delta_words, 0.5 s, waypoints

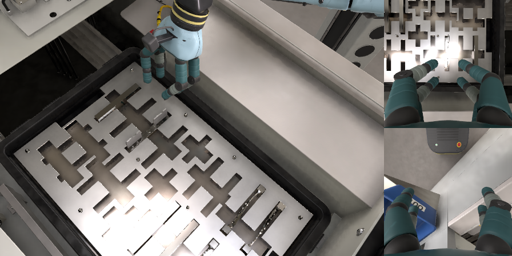R 120 491 737, 0 100 0, 3 0 -100, 112, tips 19 -66 131, 19 66 131, -19 66 131, -19 -66 131. L -32 518 342, -30 90 -31, -72 0 69, 33, tips 19 25 131, 19 -25 131, -19 -25 131, -19 25 131. Camera 713, 4 90 43, 100 -4 0

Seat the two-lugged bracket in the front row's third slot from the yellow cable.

R right 0 tipaway 0t500500500r500500500 L right 1 up 6 away 1 tipaway 0 close 1t500500500i500500500m500500500r500500500
